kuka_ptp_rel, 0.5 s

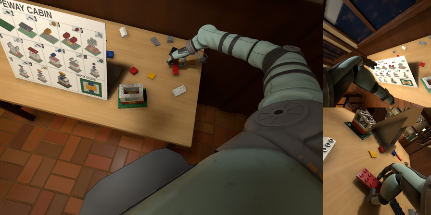R joints 42 71 -47 75 130 -56 -52, 524 -392 721, 0 0 -100, 54 84 0, 16, tips 14 18 91, 14 58 92, 6 37 56. L joints 149 49 -94 100 130 -94 109, 467 3 1179, 0 0 -100, -100 0 0, 81, tips 13 10 103, 18 -89 104, 3 -90 105. Torso joints 183. Base. Head -30 55. Camera 156 -38 1277, 32 -29 -90, -49 -87 10

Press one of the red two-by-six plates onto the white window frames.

R: PTP_REL {A1 11.07, A2 -10.80, A3 -0.27, A4 -26.55, A5 -1.43, A6 -2.93, A7 3.83}
R: GRIP(1.5)
L: PTP_REL {A1 0.05, A2 0.07, A3 0.00, A4 0.10, A5 0.02, A6 -0.01, A7 0.05}
